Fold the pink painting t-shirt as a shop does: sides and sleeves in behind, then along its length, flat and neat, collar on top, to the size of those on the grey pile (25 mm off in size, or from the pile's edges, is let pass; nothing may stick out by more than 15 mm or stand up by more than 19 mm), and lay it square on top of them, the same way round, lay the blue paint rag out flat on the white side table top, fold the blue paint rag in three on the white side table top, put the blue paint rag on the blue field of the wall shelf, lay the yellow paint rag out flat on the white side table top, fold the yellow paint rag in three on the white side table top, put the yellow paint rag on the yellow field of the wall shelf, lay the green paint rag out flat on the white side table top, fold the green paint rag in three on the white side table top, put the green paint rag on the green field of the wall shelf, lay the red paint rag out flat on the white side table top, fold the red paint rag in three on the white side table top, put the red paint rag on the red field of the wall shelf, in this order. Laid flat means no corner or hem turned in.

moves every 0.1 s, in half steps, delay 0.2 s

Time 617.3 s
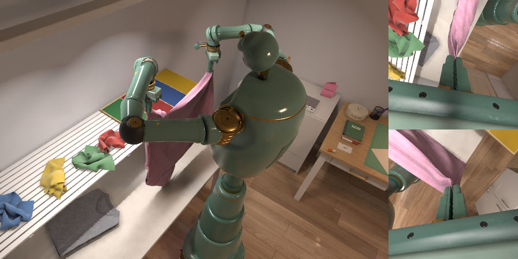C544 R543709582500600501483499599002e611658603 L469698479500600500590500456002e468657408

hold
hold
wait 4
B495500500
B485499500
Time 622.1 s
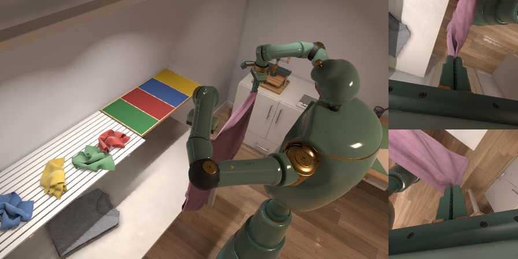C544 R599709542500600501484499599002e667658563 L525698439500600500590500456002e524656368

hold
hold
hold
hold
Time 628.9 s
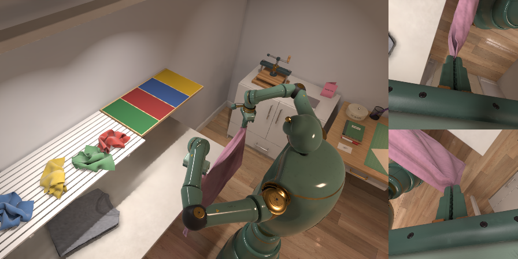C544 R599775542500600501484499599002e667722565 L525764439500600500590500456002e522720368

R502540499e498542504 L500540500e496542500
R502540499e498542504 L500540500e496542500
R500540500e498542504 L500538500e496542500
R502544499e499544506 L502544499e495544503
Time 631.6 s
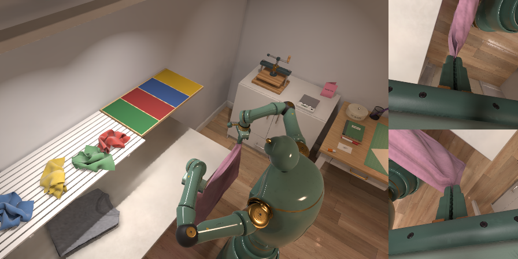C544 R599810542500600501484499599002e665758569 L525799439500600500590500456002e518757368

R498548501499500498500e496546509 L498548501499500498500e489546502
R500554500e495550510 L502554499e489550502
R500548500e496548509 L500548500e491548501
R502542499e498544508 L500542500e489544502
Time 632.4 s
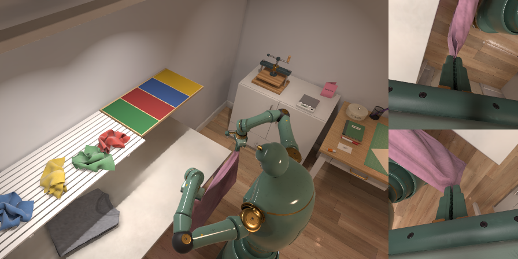C544 R599829542501600500484500599002e663778573 L525818440501600500590499456002e514776369

R502538499e496542509 L502536499e491542501
R503534498e496542509 L503534498e491542501
R502524499e498534508 L502524499e491534501
R502512499501500502500e499520506 L501512497e496522500
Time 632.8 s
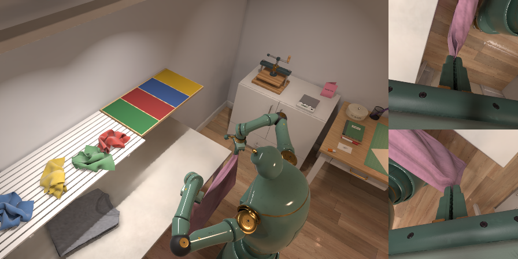C544 R599836542501600500484500599002e662785574 L525826439501600500590499456002e512783370

L502502496501500502500
R502498499 L503498498
hold
hold
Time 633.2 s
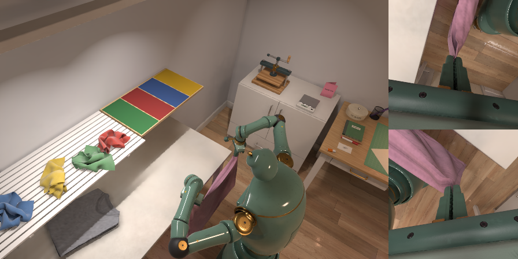C544 R599840542500600501484499599002e662789576 L525829439500600500590500456002e511788369

hold
hold
hold
hold
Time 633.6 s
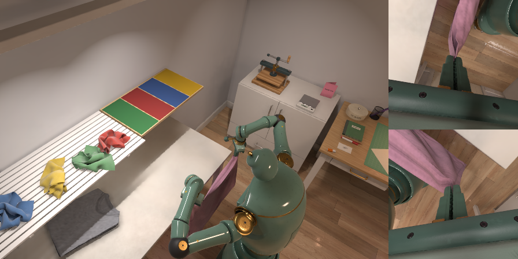C544 R599840542500600501484499599002e662789576 L525829439500600500590500456002e511788370

hold
hold
hold
hold
hold
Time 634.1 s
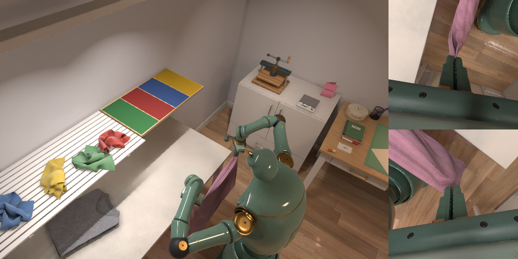C544 R599840542500600501484499599002e662790576 L525829439500600500590500456002e511788370

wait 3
R498506501 L495510503501502502500
R494514506501500502500 L489526509502502503500
R488524515503500505500 L481542514503502505500
R486532518503500505500 L477552519505502508500
R484534519504500507500 L476558518506502510500
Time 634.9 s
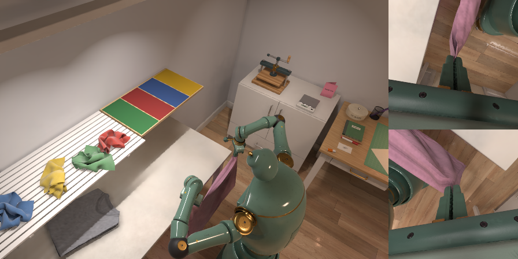C544 R598842543499600501484499599002e662790576 L523833441498600501589502455002e511789370

R482534521504500507500 L474560519508504509500
R480532522504500507500 L471556521509504511500
R477530524504500507500 L466548526507502512500
R470524528505498508500 L459536533508502514500
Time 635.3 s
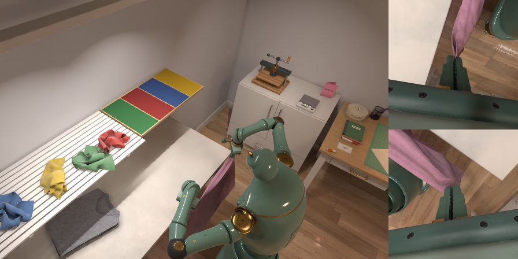C544 R594850548495600504484496599002e662795576 L518846445492600506588509454002e510796371

R463520535508500509500 L453528539511504517500
R459516537508500509500 L448522542512504516500
R458514538506500510500 L444518542512504516500
R459512537506500510500 L445514544512504519500
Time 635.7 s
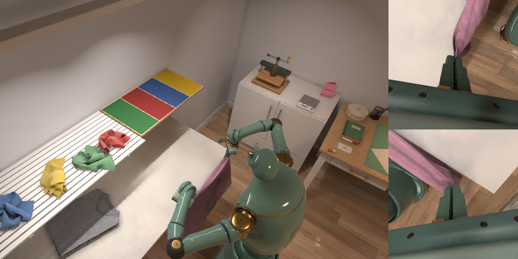C544 R585856555489599508484490598002e659800577 L507854453482597513585522453002e508803375

R461510536506500510500 L445512544512502519500
R460508534506500510500 L444510542511502517500
R461506532508500509500 L444506542511502517500
R461504532508500509500 L443502545512502516500
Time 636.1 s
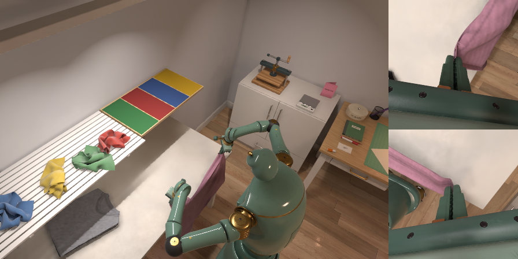C544 R576859563482598512485485598002e655803577 L495858463471593521581536453002e507808380

R462502530505500508500 L446502545512500516500
R462502530505500508500 L445502544511500517500
R463502532508500509500 L443504545511502517500
R462504530508500509500 L443502545512502516500
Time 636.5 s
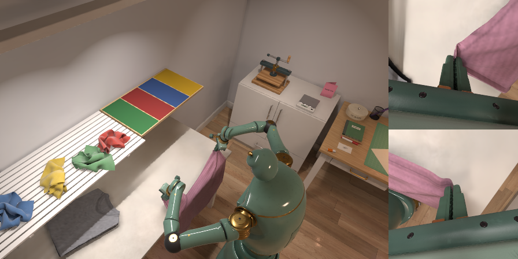C544 R569860570477596516485480597002e652804577 L484859472462588527577546456002e506810384

R462504530505500508500 L445502544512500516500
R462500530505500508500 L445500544510500515500
R462500530505500508500 L445498544510500515500
R462502526507500507500 L448498544510500513500
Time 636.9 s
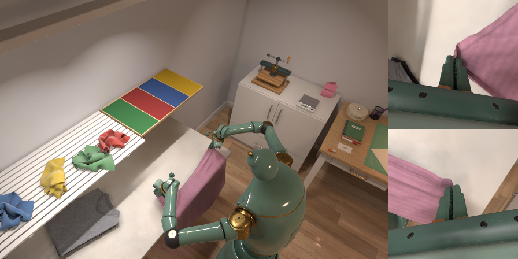C544 R559861577471593520487475596002e647807576 L470860482452581534570559459002e505815392

R465500524507500507500 L446498545509500511500
R465500524505500508500 L447498543507500512500e500504542
R464500525505500508500 L445498544507500512500
R465500524506500506500 L445498544507500512500
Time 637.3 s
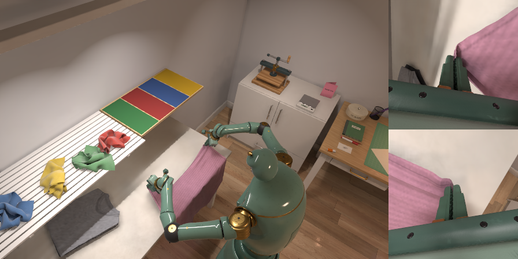C544 R551861583466591524488471595002e642809575 L459861492446575538565566463002e505817401

R466500526506500506500 L445502544509500511500
R465500527504500507500 L447502543509500511500
R467502523504500507500 L450500541506500510500
R474500519504502507500 L457498534505500508500
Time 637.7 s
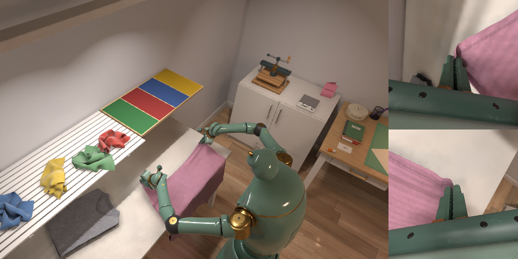C544 R544862588463589526489468594002e637810574 L448861500442570542561572466002e505818409

R481500512503502505500 L470496523504500507500
R492498505 L486494511503500505500
L495496503
hold
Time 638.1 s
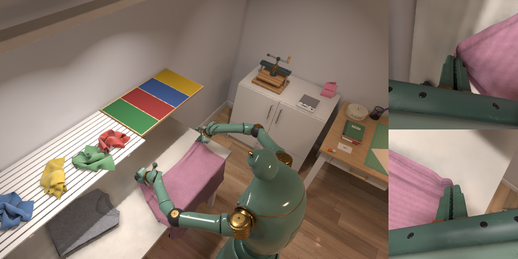C544 R539862592460587529491465593002e633811573 L440862507438565544557576468002e507819419

hold
hold
hold
hold
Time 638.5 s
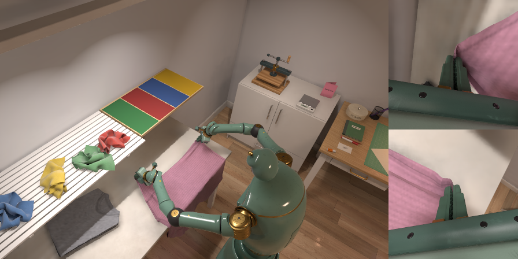C544 R539862592460587529491465593002e633811573 L440862507438565544557576468002e507819419

R502496499
hold
hold
hold
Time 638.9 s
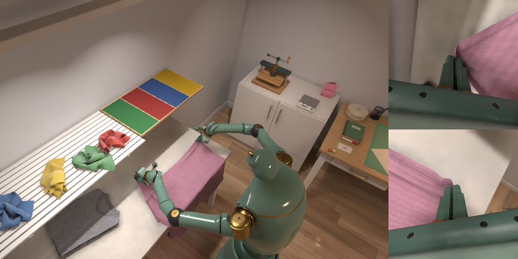C544 R539862592460587529491465593002e633811573 L440862507438565544557576469002e507819419

hold
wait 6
B502500500
B504500500
B505500500
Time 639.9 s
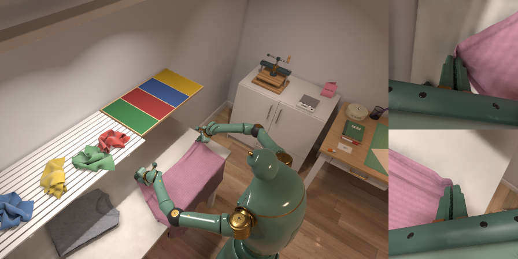C544 R539862592460587529491465593002e633811573 L440862507438565544557576469002e507819419

R500500500 B506500500
B507500500
B509500500
B510501500
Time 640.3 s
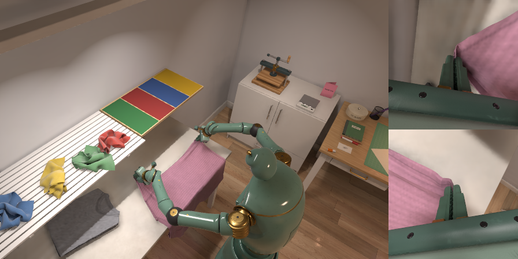C544 R537862593460587529491465593002e631811574 L438861508438565544557576469002e506819420

B510501500
R501498497503500501500 B512500500
R502498499 B513500500
B514500500
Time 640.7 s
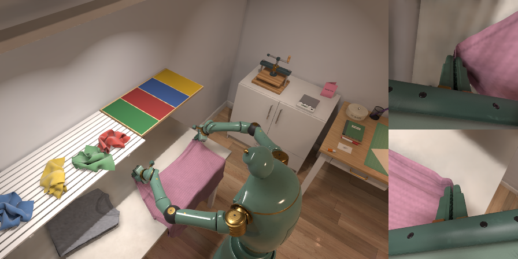C544 R534862595460587529491465593002e628811576 L435862511438565544557576469002e502819423

B515500500
B516501500
B517501500
B517500500
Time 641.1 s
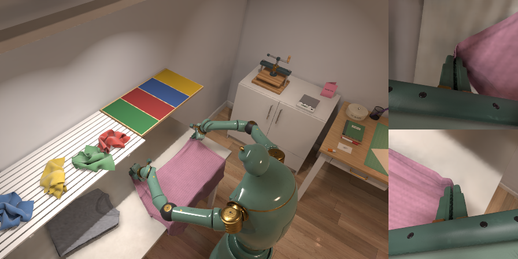C544 R529862599459587529491464593002e623811580 L430862514438565544557576469002e497819426

B517500500
L502496499501500502500 B519501500
B519501500
B519500500
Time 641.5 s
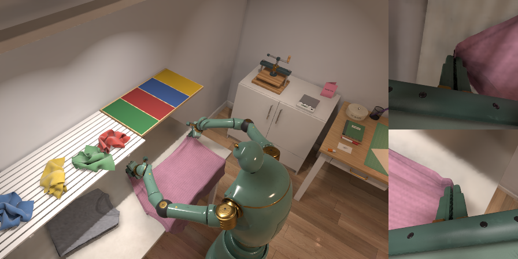C544 R523862603459587529491464593002e617811585 L424861519438565544557576469002e491819431

B520500500
B520501499
B520501499
B520501500
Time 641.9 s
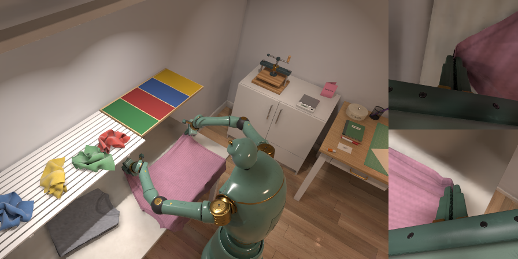C544 R515862609459587529491464593002e608811591 L416861524438564545557576469002e482819437

B520500500
B520500500
B520501500
B520501500
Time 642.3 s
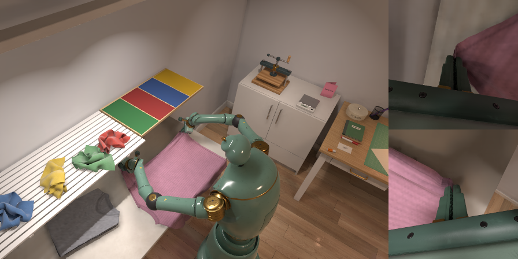C544 R508862614460587529491464593002e601811596 L409861530438564545557576469002e475820442

B519500500
B519500500
B519501500
B518501500
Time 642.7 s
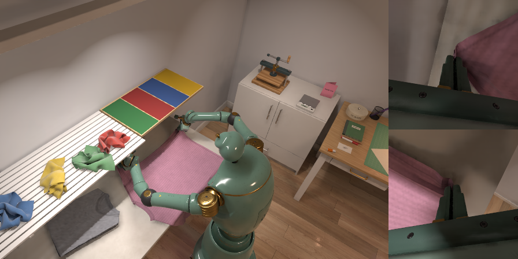C544 R501862619460587529491464593002e594811601 L402861535438564545557576469002e468820447

B517500500
B517500500
B516501500
B514501500
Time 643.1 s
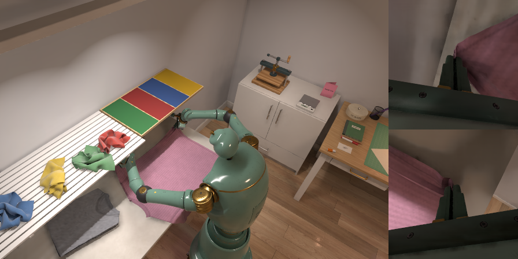C544 R495862623460587529491464593002e590811604 L396861539438564545557576469002e463820451

B513500500
B513500500
B512500500
B511500500
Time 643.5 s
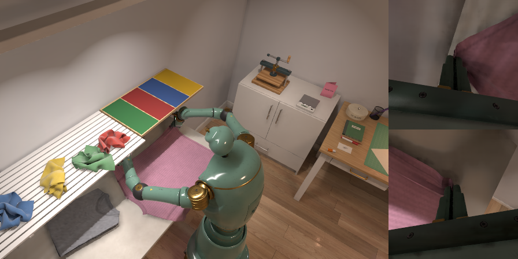C544 R490862627460587529491464593002e584811608 L391861542438564545557576469002e458820454

B510501500
B509501500
B507500500
B506500500
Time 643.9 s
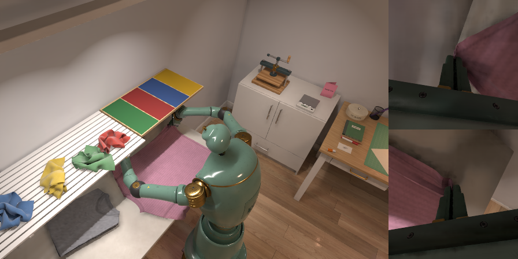C544 R486862630459587529491464593002e580811611 L387861545438564545557576469002e454820457

B505500500
B503500500
B502500500
hold
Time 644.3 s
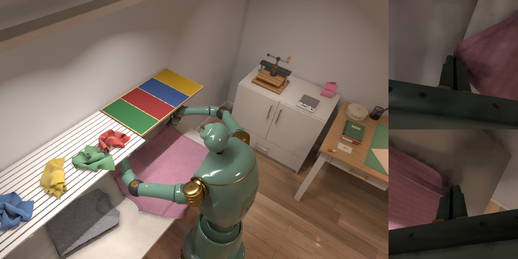C544 R484862632459587529491464593002e578811613 L385861547438564545557576469002e452820459

hold
hold
hold
hold
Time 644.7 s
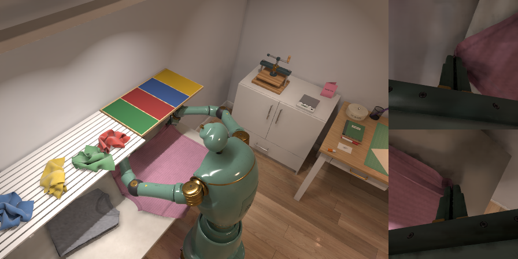C544 R483862632459587529491464593002e578811613 L384861547438564545557576469002e451820459

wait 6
L502498499
R505500497502496499500 L508492495
R508500495505490497500 L518484487501500502500
R514500492508484495500 L528472478502500503500
R518502491510478494500 L540466473502500503500
R521502489512476493500 L545466470502500503500
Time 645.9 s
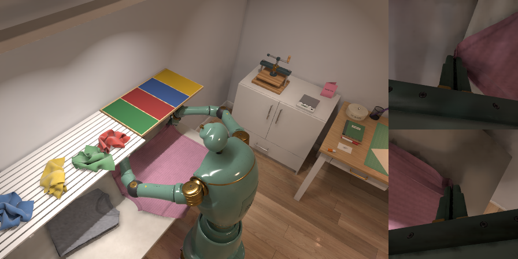C544 R484862631459587529488463592002e578811613 L386860546438564545556577469002e451819456

R520502487511476491500 L546466469
R520500487511476491500 L548470468
R520500487511476491500 L548474468
R521502489512476493500 L549480465500498500500
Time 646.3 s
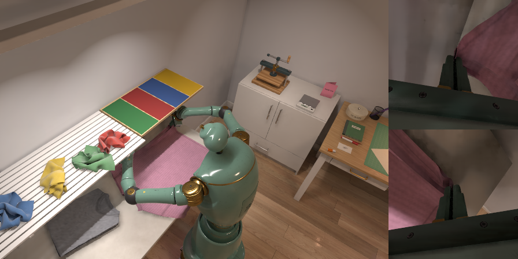C544 R488863629459587529468456584002e583811614 L397852539436562546554579470002e449818443

R519502488512476493500 L551482464
R520504490511476491500 L552482466500500500500
R520504490511474491500 L553484464e502486461
R521504489511474491500 L555488463498500497500
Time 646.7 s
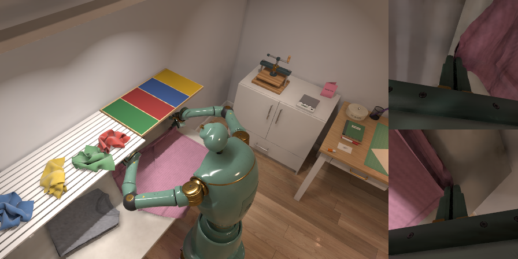C544 R492863627459586530453452574002e587811615 L406848532435561545554579471002e449817436

R522504486511474491500 L558490461495502496500
R522504486512474493500 L556494461494502494500
R520504487512474493500 L556498461494500494500
R520502487511474491500 L556500461493500493500
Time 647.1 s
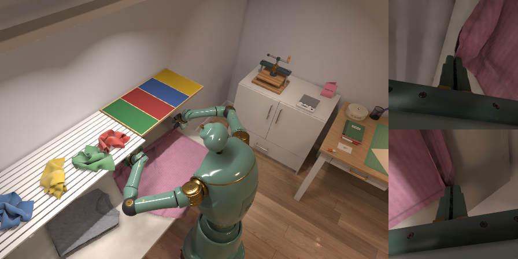C544 R496864624459587529436450559002e591811616 L418845524437563545555578469002e450815428

R521502489513476490500 L554506462492502491500
R520504487513476490500 L554510462489502486500
R520504487510474489500 L556516461484502482500
R520506487509474488500 L556518461483502480500
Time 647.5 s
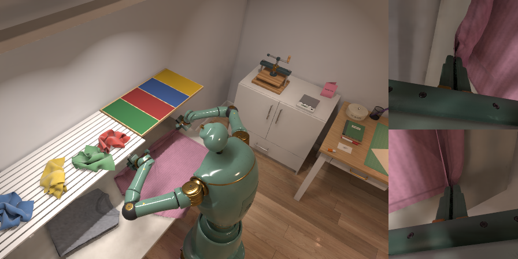C544 R501865622459587529423450540002e595811616 L430845516440568543558573465002e451813422

R520506487510476489500 L557520460483502480500
R520506487510474489500 L556520458483502480500
R521506489508474490500 L555522459483502480500
R522506486508476490500 L556526461483502480500
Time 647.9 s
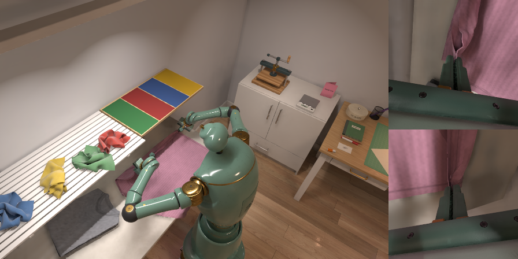C544 R506867619461588528412455518002e598811616 L443849506452581534568559456002e452811418

R520506487508476490500 L555530463483504480500
R520506487510474489500 L555534463483504480500
R520506487508476490500 L552532466486502481500
R515504490506482491500 L541526472488502484500
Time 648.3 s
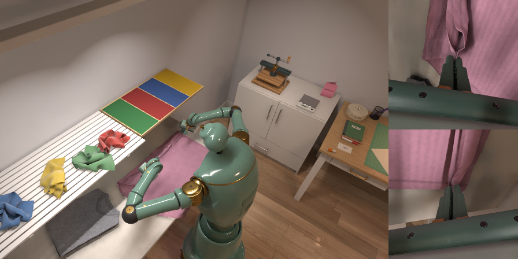C544 R510868616463589526408462498002e601810616 L455855498465590525574543448002e453810416

R510504494505486492500 L529518479491502489500
R505502497 L515510490
R503498498500498500500
R502498499 L502500499499500498500
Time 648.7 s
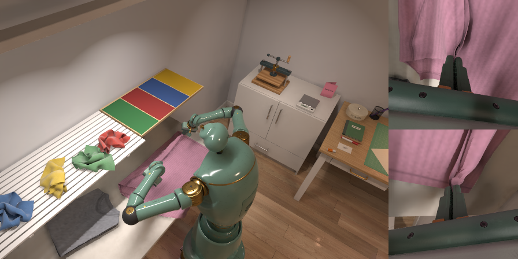C544 R513869614465590526407467485002e602810616 L462860493474595519577532444002e453811415

hold
L500498500
hold
hold
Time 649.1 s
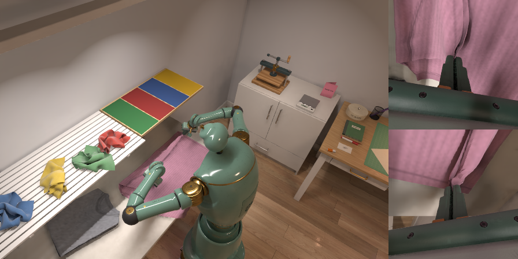C544 R513869614464590525407467484002e603810616 L463860493475595518577531444002e453811415

R503500498 L505504497498500497500
R505502497502498499500 L508510495497500495500
R510506496 L514516492493500493500
R512508493502496499500 L519520488492500491500
R514510492 L519522486493500488500
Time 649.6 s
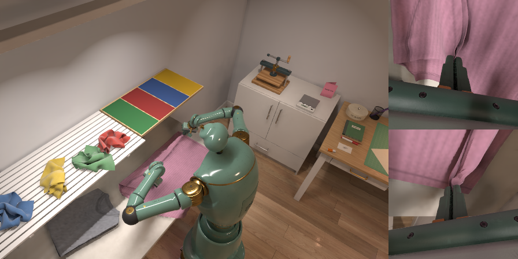C544 R513870614464590525407468484002e603810616 L463861493477596517577529444002e453811415

R515510490502496499500 L521522485493500488500
R514510492 L521522485493500488500
R514508492 L522522486494500490500
R514508492500498500500 L520524487492500491500
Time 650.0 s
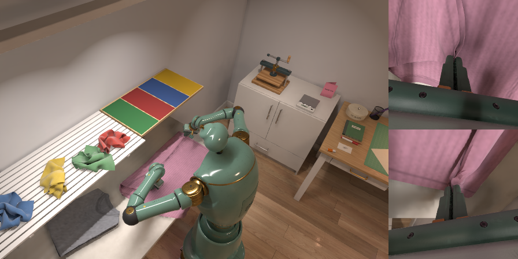C544 R516872612464590525407469481002e605811616 L467866490484598511579519442002e453812415

R514508492502496499500e507496500 L520522487493500493500
R512508493 L515518490496500493500
R507504496 L510512494497500495500
R505502497 L505506497
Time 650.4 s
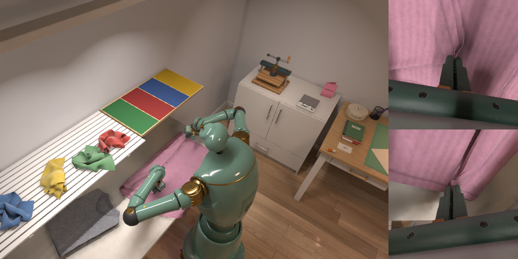C544 R519874611464590525407469479002e607811616 L472872487491599506580511442002e453815416

hold
hold
hold
hold
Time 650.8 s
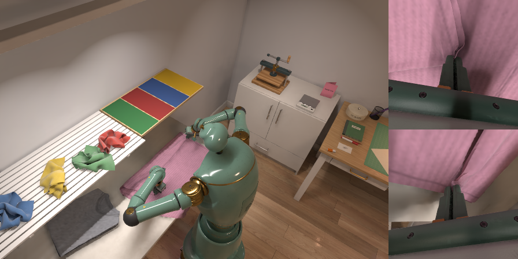C544 R520874610464590526407469479002e608811616 L473873486493600505581508441002e453815416

R500500500
hold
R500500500
hold
R500500500
hold
R500500500500500500522 L502500499500500500527
L502498499
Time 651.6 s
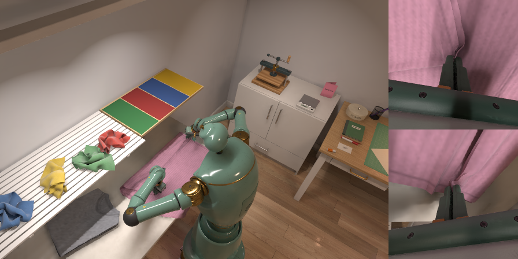C544 R520875610464590526407469479002e608811616 L473873486493600505581508441002e453815416

R502498499
R502496499 L500496500
R500494500 L500494500
R503488498 L500486500
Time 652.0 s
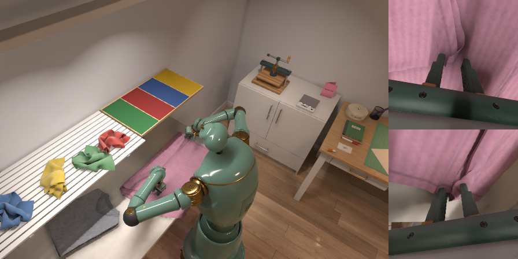C544 R520874610464590526407469479024e608811616 L473873486493600505581508441029e453815416

R510480494500500500510 L501478497500500500511
R515470490498500497500 L496468490502500499500
R519464488496500493513 L489462483503498498508
R521464489494500490500 L478464476504494495500
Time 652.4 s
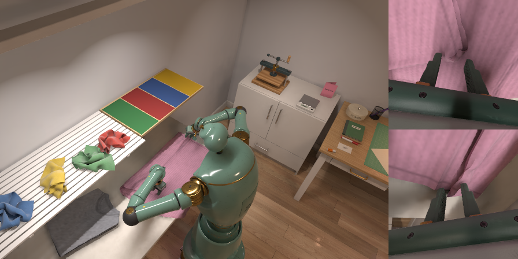C544 R522870609465590525407470479034e609809616 L473869486494600505581508442040e453813414

R524468492489500486504 L471468469505492492506
R523474495487500482500 L464472466505492490500
R521478496487500482505 L462476462505492490509
R521482496486500481500 L461482461506490491500
